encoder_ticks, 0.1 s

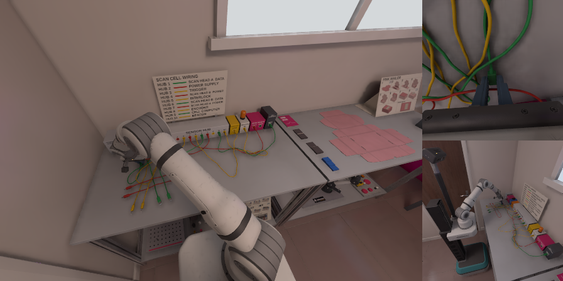R joints -41 55 79 -26 36 69, 624 411 26, 34 -4 -94, 14 99 0, 14. Torso joints 572. Base. Camera 4 132 727, 70 -16 -70, -22 -97 0
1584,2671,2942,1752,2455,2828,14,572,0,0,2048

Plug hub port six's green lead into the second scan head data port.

1559,2654,2971,1741,2453,2863,7,572,0,0,2048
